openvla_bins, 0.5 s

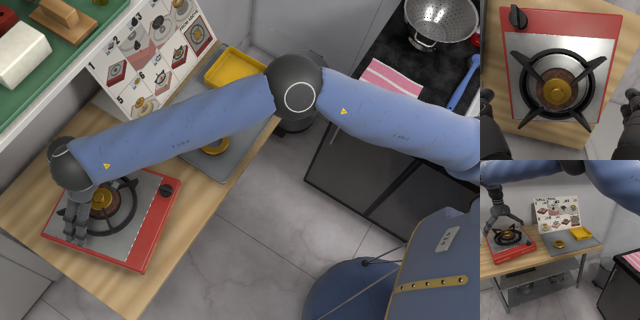R -360 95 1174, -4 40 91, -33 86 -39, 152, tips 0 -119 156, 15 118 160, -15 118 160. Base. Camera 1262, 4 -40 -91

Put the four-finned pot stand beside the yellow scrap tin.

124 135 160 128 128 128 255 128 136 134 128 120 133 128 120 133 128 128 128
